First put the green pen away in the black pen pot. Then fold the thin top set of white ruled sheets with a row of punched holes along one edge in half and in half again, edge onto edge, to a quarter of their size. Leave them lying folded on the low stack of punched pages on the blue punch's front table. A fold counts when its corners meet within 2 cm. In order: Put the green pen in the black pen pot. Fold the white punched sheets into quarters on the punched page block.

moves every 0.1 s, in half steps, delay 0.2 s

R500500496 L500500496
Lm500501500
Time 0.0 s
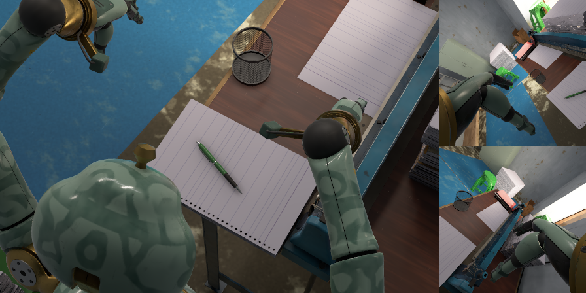C565 R548743364500600500554500584081t513490603i518589604m503590605e545712289 L468727396500600500446500416081t513510603i518411604m503411605e419722361

Li498500500m500516499
Li496500500m500537488
Li496500500m501548468
Li497500500m502538463
Lm502518471
hold
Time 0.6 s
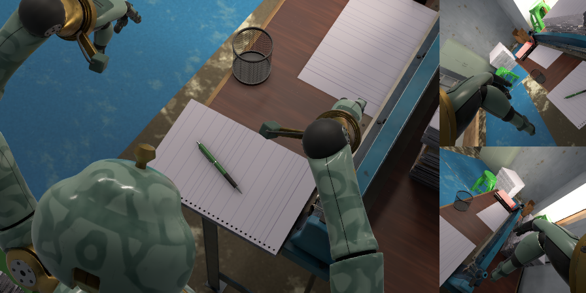C565 R548743364500600500554500584081t513490603i518589604m503590605e545712289 L468727396500600500446500416063t513510603i514411604m504459579e419723361

Lm500502494
Lt500499500m500500496
L505506496t500492501i499508501
L508516494500502500500t500489498i499511497
L516534491500504500500t500486492i500513493
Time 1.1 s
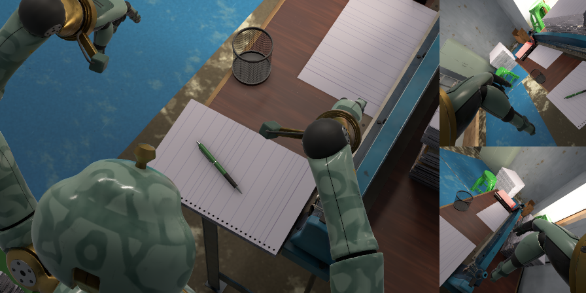C565 R548743364500600500554500584081t513490603i518589604m503590605e545712289 L468728396500600500446500416058t513509604i513413604m505463563e419723361

L525552487500506500500t500487487i500512486
L532568484500508500500t500490488i501510489
L538582483500510500500t500489493i500510494
L540588482500512500500t500490497i501510498
L542588481500512500500t500496499i500502499
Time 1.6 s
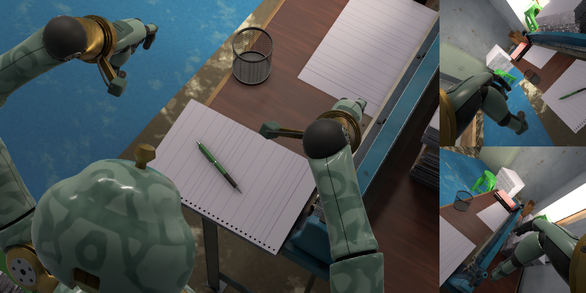C565 R548743364500600500554500584081t513490603i518589604m503590605e545712289 L475744394500600500441500419029t513489591i513433592m505463563e415729365

L542588481499512498500t501493498i501507498m500500498
L542588481499512498500t500499500i500503500m500500499
L540590482500510500500
L540590482500510500500t500500501i500501501m500500501
L542588481499512498500t500499500i500502500
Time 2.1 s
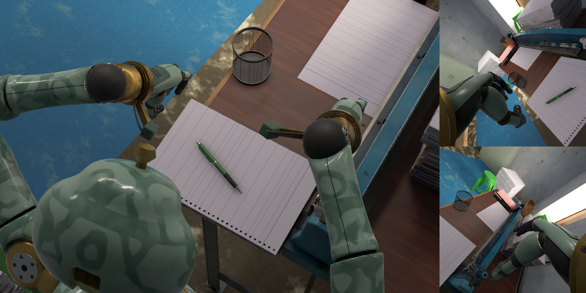C565 R548743364500600500554500584081t513490603i518589604m503590605e545712289 L487769389499600500433500426017t513482590i514441591m505463562e416736369

L543588483499512498500t501493498i501508498m500500498
L543588483502512499500t500499500i500501500m500501500
L543588483502510499500t501499500i500498500e544534526
L538586483499510498500m500500501
L533580485499508498500t500501500
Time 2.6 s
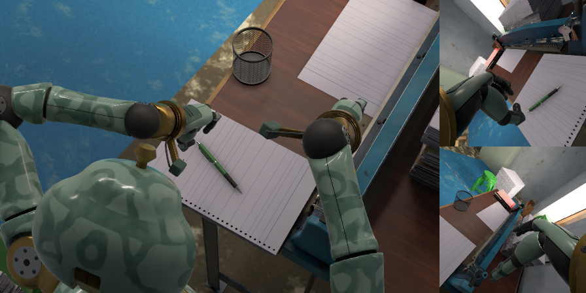C565 R548743364500600500554500584081t513490603i518589604m503590605e545712289 L498794385499600500425500434013t514479590i514444591m505464562e426742375

L528572490502506499500
L523566492
L516556493
L510546493
L508532494
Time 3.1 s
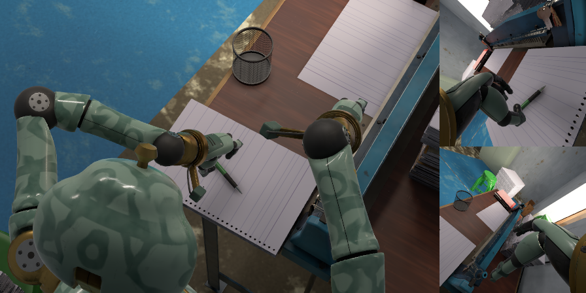C565 R549743364500600500554500584081t513490603i518589604m503590605e545712289 L506813382500600500422500437015t514480590i514441591m505463562e435751379

L505520496
L501512497
hold
hold
hold
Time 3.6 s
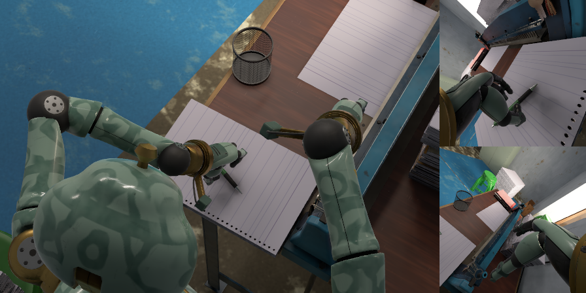C565 R549743364500600500554500584081t513490603i518589604m503590605e545712289 L507819382500600500422500437015t514480590i514441591m505463562e438754379

hold
hold
L498500496
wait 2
L500500496
L500504496500502500500
L502510495
L501514493
L501514493
L500510496e503514501
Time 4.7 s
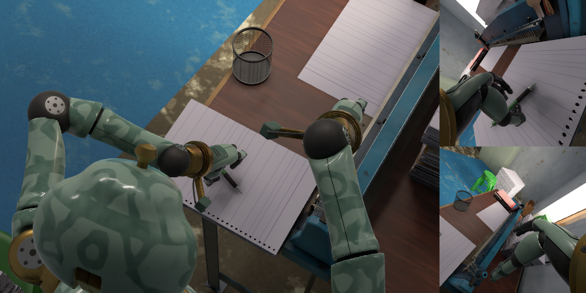C565 R549743364500600500554500584081t513490603i518589604m503590605e545712289 L507820381500600500422500438015t514480590i514441591m505463562e439755379

L499506498
L499504498
hold
hold
hold
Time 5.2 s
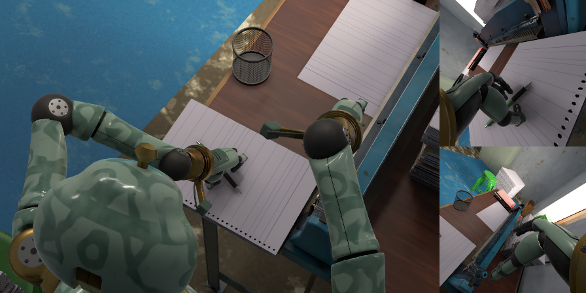C565 R549743364500600500554500584081t513490603i518589604m503590605e545712289 L507823381500600500422500438015t514480590i514441591m505463562e439757380

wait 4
L499502498
hold
L498500496
hold
hold
Lt500496500i500504500
hold
Lt500496500i500504500
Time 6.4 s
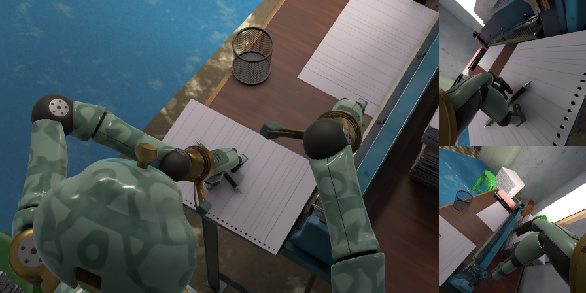C565 R549743364500600500554500584081t513490603i518589604m503590605e545712289 L507823381500600500422500438015t514480590i514442591m505463562e439757380

Lt501497500i501504500
Li501504500
Lt500498500i500504500
Lt500498500i500504500
Lt500497500i500504500
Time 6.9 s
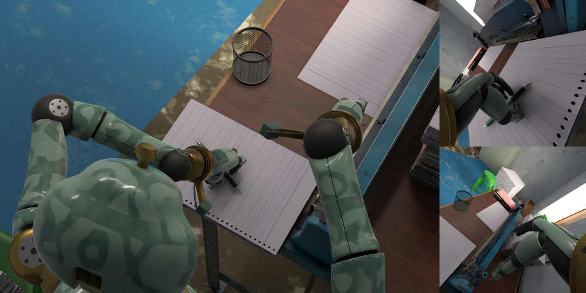C565 R549743364500600500554500584081t513490603i518589604m503590605e545712289 L507823381500600500422500438006t515475590i515448591m505463562e439757380

Lt500497500i500504500
Lt500497500i500504500
Lt500497500i501504500
Lt500497500i501505500
Lt500500499i500501499
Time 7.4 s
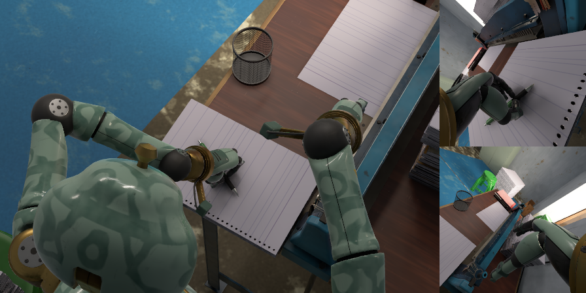C565 R549743364500600500554500584081t513490603i518589604m503590605e545712289 L507823381500600500422500438001t515472591i515453592m505463562e439757380

L499500498t500497497i500503497m500500498
Li501504497m500500497
Lt501495498i501505498
Lm500500497
Lm500500497
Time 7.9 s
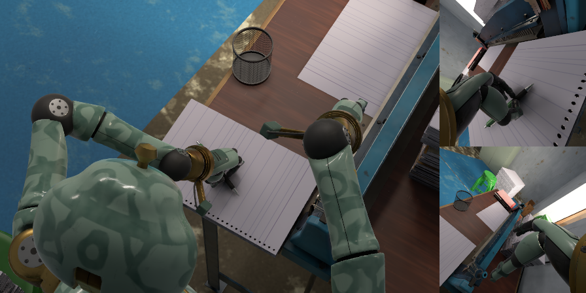C565 R549743364500600500554500584081t513490603i518589604m503590605e545712289 L507823381500600500422500438001t515472590i516453592m505463560e439757380

hold
Li501505497m500500497
hold
hold
Lt500497499i500502499
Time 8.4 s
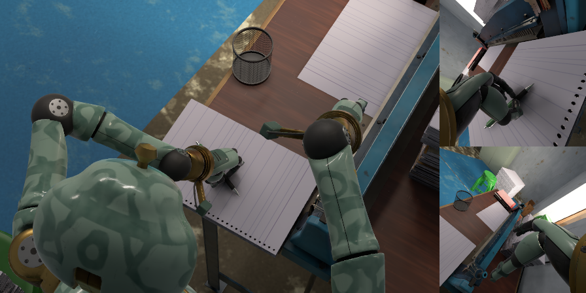C565 R549743364500600500554500584081t513490603i518589604m503590605e545712289 L507823381500600500422500438001t515472590i516454592m505463556e439757380

Lt499500500i499500500m500500501
Lt500502500i500498500
Lt500503500i500497500
Lt500505500i500496500
Lt500505501i499493500m500500502
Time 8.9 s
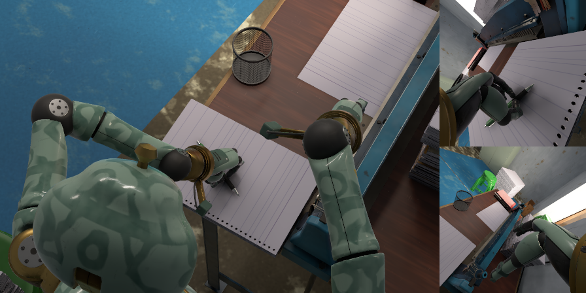C565 R549743364500600500554500584081t513490603i518589604m503590605e545712289 L507823381500600500422500438003t515473590i516452592m505463556e439757380

Lt500502500m500500504
Lm500500505
hold
Lm500500503
hold
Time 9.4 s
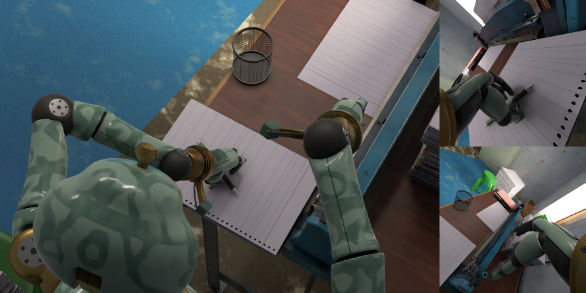C565 R549743364500600500554500584081t513490603i518589604m503590605e545712289 L507823381500600500422500438009t515476590i515445592m505463561e439757380

hold
L499502498
L499504498
L498504496
L498504496
L499504498
hold
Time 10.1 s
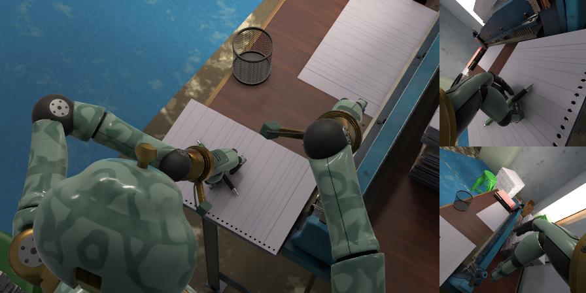C565 R549743364500600500554500584081t513490603i518589604m503590605e545712289 L507823381500600500422500438009t515476590i515445592m505463562e439758380

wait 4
L498504496
hold
hold
hold
Lt500495500i500505500
hold
hold
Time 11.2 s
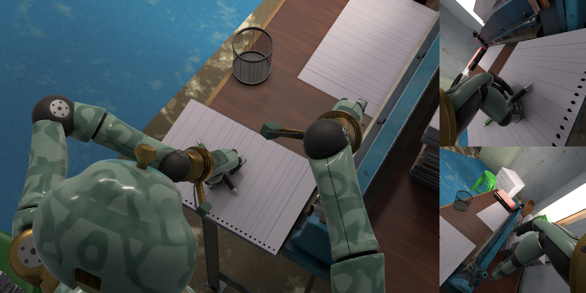C565 R549743364500600500554500584081t513490603i518589604m503590605e545712289 L507824381500600500422500438009t515476590i515445591m505463562e439758380

Li500505500
hold
L499502498t500503500i501505500
Li501505500
Lt500499499i500502499
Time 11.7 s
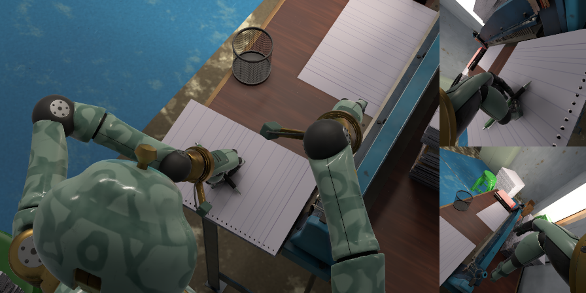C565 R549743363500600500554500584081t513490603i518589604m503590605e545712289 L507824381500600500422500438002t515472590i515451592m505463562e439758380

Lt500495498i500503498m500500498
Lt500494498m500500497
hold
Lt501496499i501503499m500500497
L498502496m500500497
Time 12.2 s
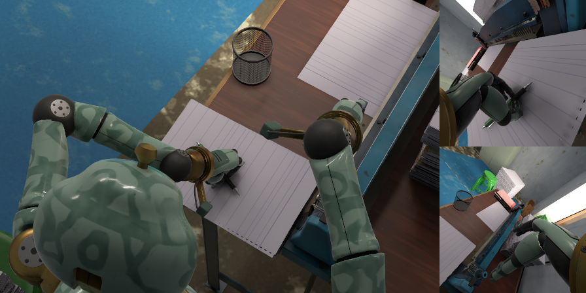C565 R549743364500600500554500584081t513490603i518589604m503590605e545712289 L508824381500600500422500438001t514472589i516453591m506463560e439758380

Lt501496499
Lm500500497
hold
hold
L499498498t500496499i500504499m500500498
L499494498
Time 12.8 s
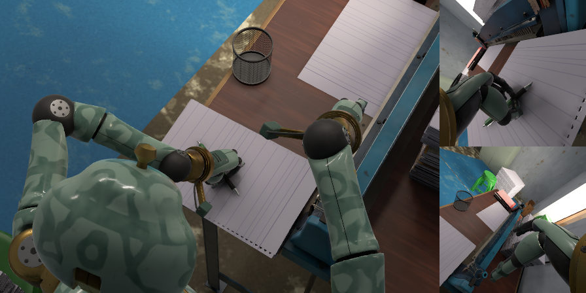C565 R548743364500600500554500584081t513490603i518589604m503590605e545712289 L507824381500600500422500438001t515471590i516453591m506463556e439758380

L499488498
L498484496t501495498m500499498
R498500496 L498476496
L499470498
L501474497
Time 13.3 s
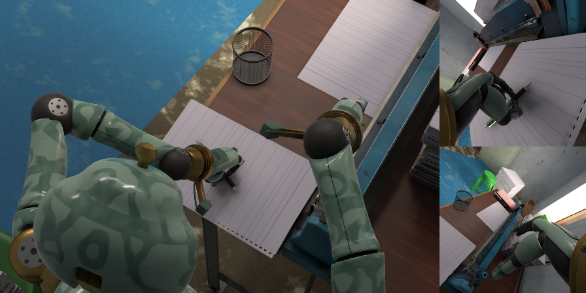C565 R549743364500600500554500584081t513490603i518589604m503590605e545712289 L507821381500600500422500438000t515471590i516453592m506463553e438755379

L501480497
L499488498
L498496496
hold
hold
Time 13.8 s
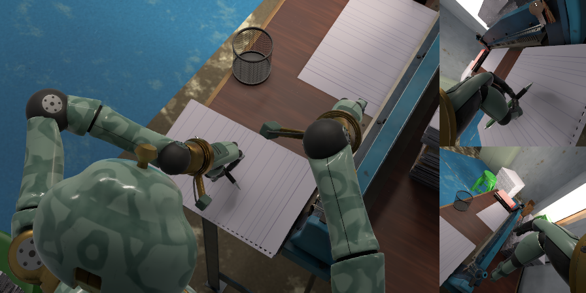C565 R549743364500600500554500584081t513490603i518589604m503590605e545712289 L507816381500600500422500438001t515471590i515453592m506462552e438752379

L501490502498498496500
L501478508496494491500
L503462516495488483500
L507450525491482475500
L509442535489478470500
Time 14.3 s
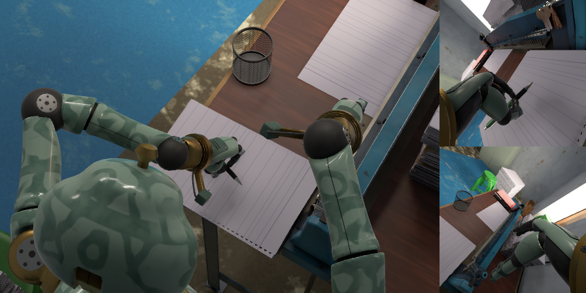C565 R549743364500600500554500584081t513490603i518589604m503590605e545712289 L508811383507600497425504434001t515471590i515453592m506462552e434751379

L512440543486474464500e468506497
L514442546486474463500e475514498
L515446548486474464500
L515446548486472464500
L515446548487472462500
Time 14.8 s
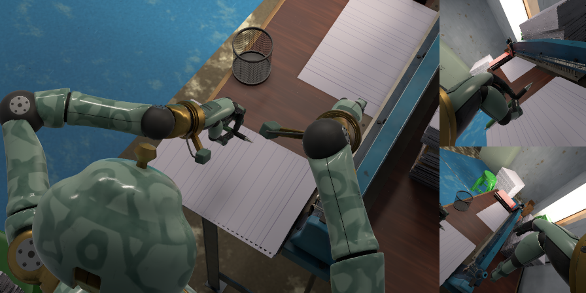C565 R548743364500600500554500584081t513490603i518589604m503590605e545712289 L513794395540591490446515417001t515471590i515453592m506462552e427752378

L517448547487474462500
L517450549488474464500
L521460556486472464500
L524470564486472464500
L530482572488474464500
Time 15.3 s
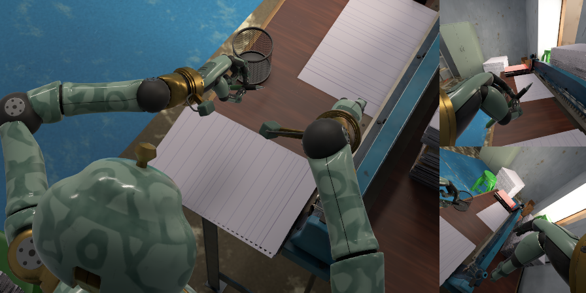C565 R548743364500600500554500584081t513490603i518589604m503590605e545712289 L519780411571570494475517405001t515471590i515453592m506462552e427754378

L533492579488474464500
L535498583488474464500
L533500584488474464500e577542501
L531502576488476468500e582536492
L526504563490478474500t500496498i501505497
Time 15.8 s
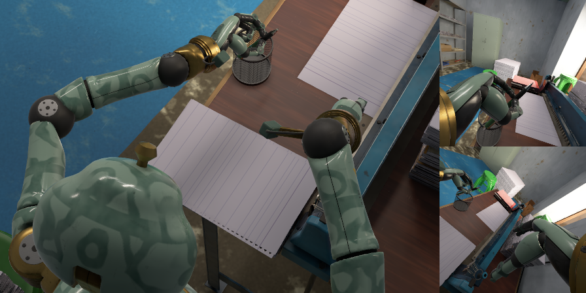C565 R548743364500600500554500584081t513490603i518589604m503590605e545712289 L528777434591542506503507400000t515471590i515453592m506462552e441761379

L519502542494484481500
L512498521497490488500
L502496505
L498498496
L497500493502498499500
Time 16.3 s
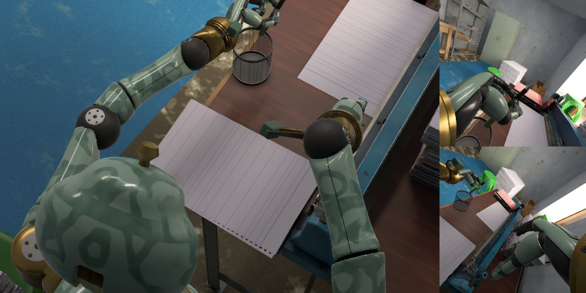C565 R549743364500600500554500584081t513490603i518589604m503590605e545712289 L533777447595528515516500401000t515471590i515453592m506462552e456764377

L496500491
hold
hold
hold
hold
L495508489
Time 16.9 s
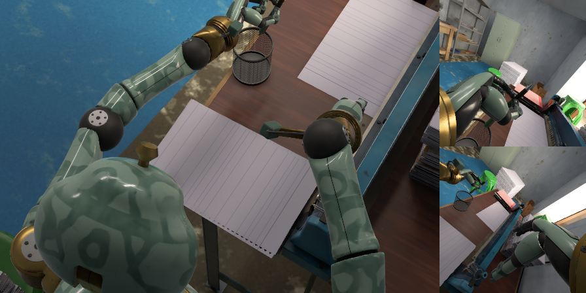C565 R549743364500600500554500584081t513490603i518589604m503590605e545712289 L533777447595527516516500401001t515471590i515453592m506462552e456764377

L491518489
L485534487
L483548486
L478560486498500501500
L476566486
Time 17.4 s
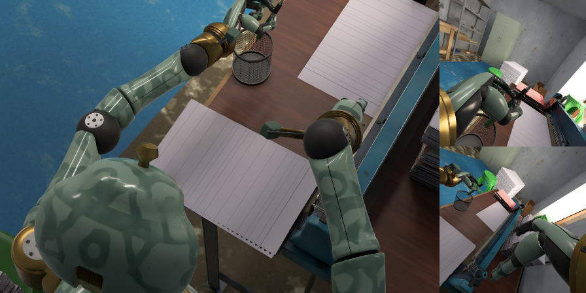C565 R549743364500600500554500584081t513490603i518589604m503590605e545712289 L531784446595527516516500401001t515471590i515453592m506462552e454770377

L479562487
L480554489
L484544489
L489532490
L493520490
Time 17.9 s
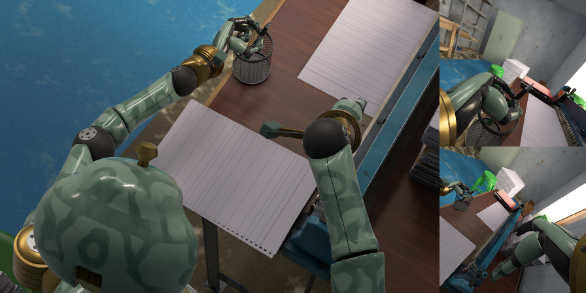C565 R548743364500600500554500584081t513490603i518589604m503590605e545712289 L526800445595528516517500401001t515471590i515453592m506462552e451780374

L496510491
hold
hold
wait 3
L498498490
L497496488
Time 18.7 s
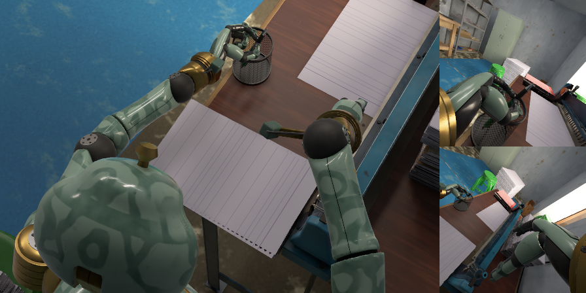C565 R548743364500600500554500584081t513490603i518589604m503590605e545712289 L525803445595528516516500401001t515471590i515453592m506462552e451782374

hold
L497498493
hold
Lt499496499
Lt500498499i501502499
Lt500501500i500499500
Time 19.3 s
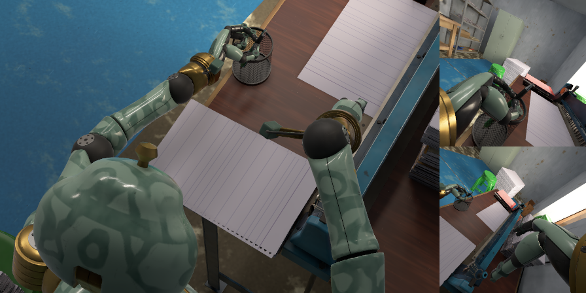C565 R548743364500600500554500584081t513490603i518589604m503590605e545712289 L525803444595528516517500401001t515471590i515453592m506462552e450783374

Lt501502500i500498500
Lt500503500i499497500
Lt500505500i499493500m500500501
Lt500503500m500501505
Lt500502500
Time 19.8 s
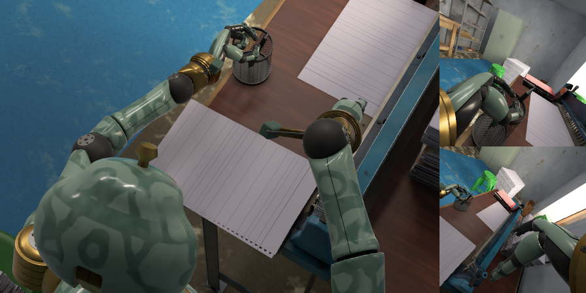C565 R548743364500600500554500584081t513490603i518589604m503590605e545712289 L525802444595528516516500401004t515473590i515451592m506462552e450783374

Lm500500505
Lm500500505
Lm500500505
hold
hold
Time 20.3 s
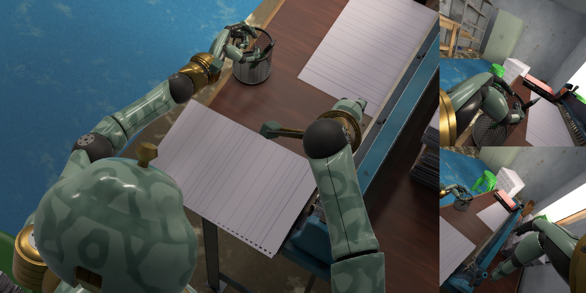C565 R548743364500600500554500584081t513490603i518589604m503590605e545712289 L525802444595528516516500401009t515476590i515445592m506463559e450783374

Lm499500502
hold
L499500494
L499502494m500500499
Lm500500499
hold
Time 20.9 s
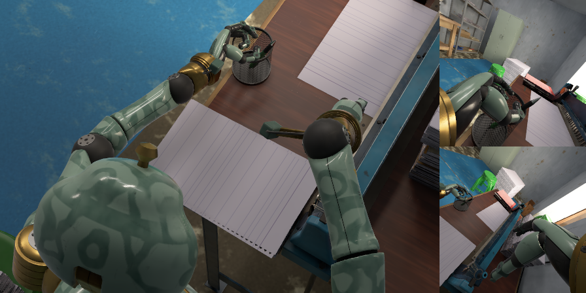C565 R548743364500600500554500584081t513490603i518589604m503590605e545712289 L525803444595528516516500401009t515476590i515445592m505464563e451783374

hold
L492494492t499506502i499494500m501500500
L485488491t498513501i498486500
L475478489t498513502i498485501
L466470487
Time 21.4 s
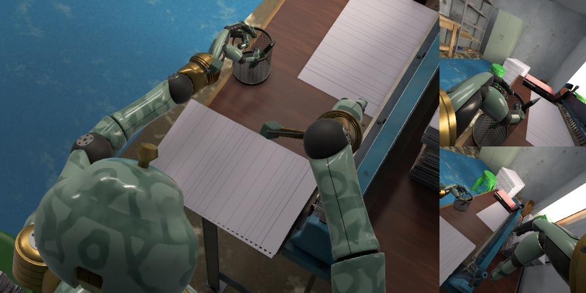C565 R549743364500600500554500584081t513490603i518589604m503590605e545712289 L523802444595528516517500401016t514481592i514440592m505463562e448783374

L455468483502504505500t500506500
L451470474502510510500
L449478464504516518500
L448488457507522525500
L448496453507528530500
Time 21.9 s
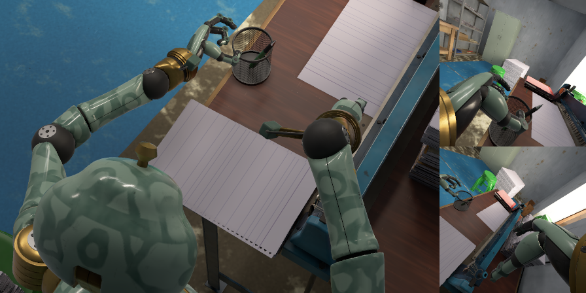C565 R548743364500600500554500584081t513490603i518589604m503590605e545712289 L512794439593536510510503401032t513491592i513430593m506463562e430775377

L449500450506530532500e455420498
L456504454505526531500
L469508459505522526500
L475512463506522524500
L477520464507522525500
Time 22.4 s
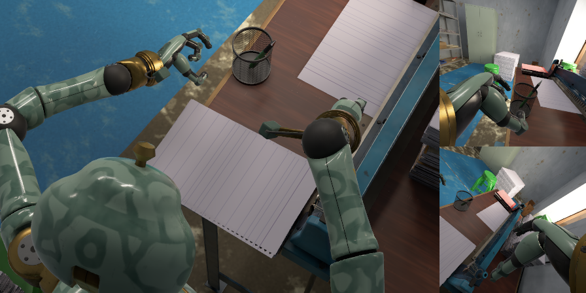C565 R548743364500600500554500584081t513490603i518589604m503590605e545712289 L499796427580559492485507401032t513492592i513430593m506463562e418756375

L476524467506522528500
L477532464505524531500
L478540461506526534500
L482546460506528534500
L483542466507524530500
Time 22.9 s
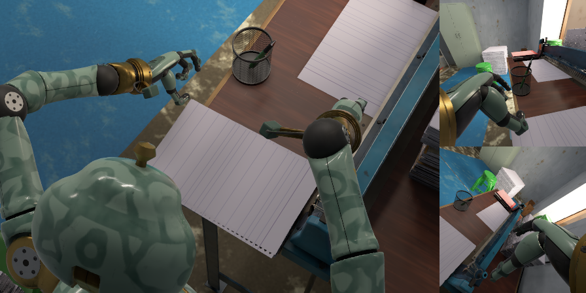C565 R548743364500600500554500584081t513490603i518589604m503590605e545712289 L492804418558579480461506408032t513492592i513430593m506463562e425739374

L486530473505518522500
L491520480503514516500
L496512486
L500504491500502504500
hold
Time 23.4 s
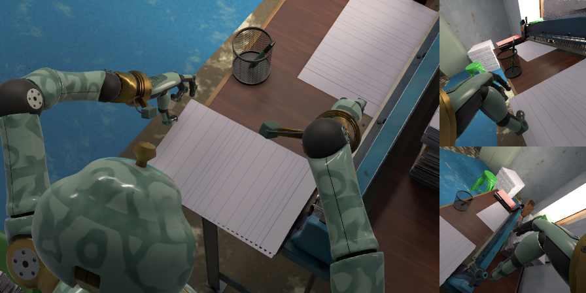C565 R548743364500600500554500584081t513490603i518589604m503590605e545712289 L488812412539589476447501415032t513492592i513430593m506463562e431736374

hold
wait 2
L501500497
L502500499
hold
hold
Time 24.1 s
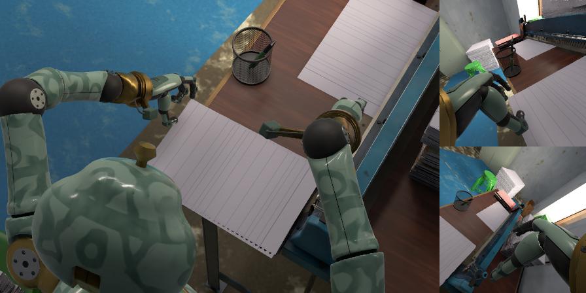C565 R548743364500600500554500584081t513490603i518589604m503590605e545712289 L488812412538589475446500416032t513492592i513430593m506463562e432736374

hold
Lt500501501i500499501
Lt500503506i499495507
Lt502510511i499488511
Lt499515511i500485510
Lt499515506i501488505
Lt500509501i502496501
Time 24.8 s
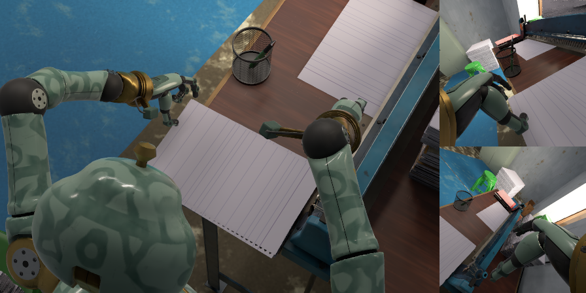C565 R548743364500600500554500584081t513490603i518589604m503590605e545712289 L488812412538589475446500416048t514500602i511417603m506463562e432736374

Lt500504499i501498500
hold
hold
hold
Lt500501500
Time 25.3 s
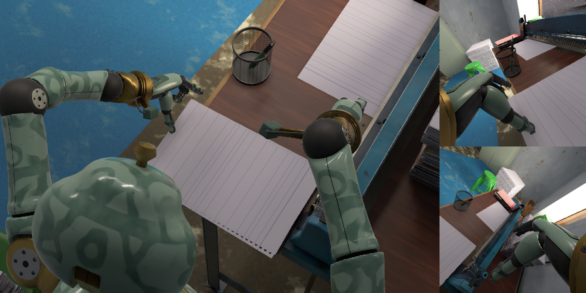C565 R548743364500600500554500584081t513490603i518589604m503590605e545712289 L488812412538589475446500416059t513510603i513412604m506463562e432736374

hold
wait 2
L500502496t500496501i500504501
L500504496t500488501i500512501
L500508496i500512501
L500510496t500487500i500509499
